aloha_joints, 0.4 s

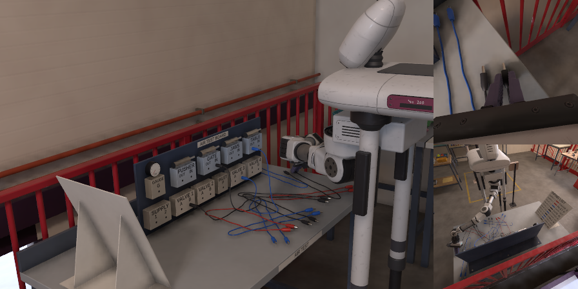R joints 28 83 100 53 128 60 -73, 758 -595 17, 59 -25 -77, -39 -92 0, 12. Torso joints 655. Base. Camera -361 1349 824, 61 -74 -29, -78 -62 -4
[0.483, 1.449, 1.752, 0.930, 2.240, 1.054, -1.274, 0.11, 0.655, 0.000, 0.000, 0.000]

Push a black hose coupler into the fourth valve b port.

[0.453, 1.477, 1.743, 0.987, 2.232, 1.091, -1.286, 0.00, 0.655, 0.000, 0.000, 0.000]
